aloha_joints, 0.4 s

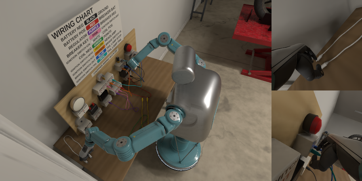R joints 131 8 -131 86 -104 104 -25, 614 -222 1028, 41 -35 -84, 4 -91 41, 11, tips 19 28 107, 18 64 108, 7 44 65. L joints 111 65 -125 78 -118 74 -76, 514 593 834, -5 0 -100, -14 -99 0, 10, tips 18 -29 106, 18 -65 108, 6 -44 74. Torso joints 234. Base. Camera 15 678 1927, 35 -52 -78, -87 -49 -6
[1.929, 1.137, -2.174, 1.359, -2.067, 1.287, -1.324, 0.11, 0.018, -0.029, 0.106, 0.018, -0.065, 0.108, 0.006, -0.044, 0.074, 2.281, 0.136, -2.292, 1.504, -1.807, 1.807, -0.428, 0.11, 0.019, 0.028, 0.107, 0.018, 0.064, 0.108, 0.007, 0.044, 0.065, 0.234, 0.000, 0.000, 0.000]

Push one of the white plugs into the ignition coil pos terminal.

[1.930, 1.138, -2.174, 1.360, -2.067, 1.287, -1.324, 0.11, 0.018, -0.029, 0.106, 0.018, -0.064, 0.107, 0.006, -0.044, 0.074, 2.297, 0.138, -2.283, 1.521, -1.796, 1.819, -0.424, 0.11, 0.018, 0.029, 0.106, 0.017, 0.065, 0.108, 0.007, 0.043, 0.074, 0.234, 0.000, 0.000, 0.000]
